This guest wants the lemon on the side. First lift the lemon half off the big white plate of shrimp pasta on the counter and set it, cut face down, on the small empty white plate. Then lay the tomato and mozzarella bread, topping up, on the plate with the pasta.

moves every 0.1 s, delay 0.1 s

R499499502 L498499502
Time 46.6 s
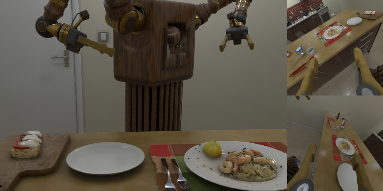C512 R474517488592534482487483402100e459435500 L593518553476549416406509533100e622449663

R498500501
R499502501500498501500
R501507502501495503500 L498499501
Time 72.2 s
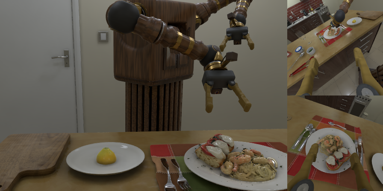C512 R558553445510557419401500488090e481491477 L593518553475549416406509533100e622449663

hold
hold
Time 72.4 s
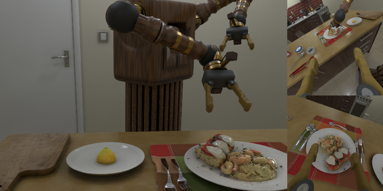C512 R558553445510557419401500488090e481491477 L593518553475549416406509533100e622449663

hold
hold
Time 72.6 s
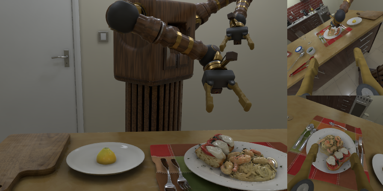C512 R558553445510557419401500488090e481491477 L593518553475549416406509533100e622449663

hold
hold
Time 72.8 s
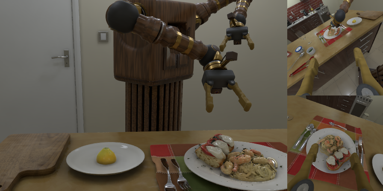C512 R558553445510557419401500488090e481491477 L593518553475549416406509533100e622449662

hold
hold
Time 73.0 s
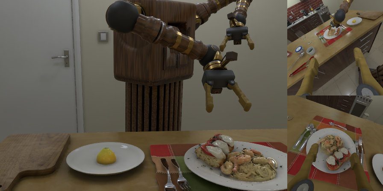C512 R558553445510557419401500488090e481491477 L593518553475549416406509533100e622449662

done
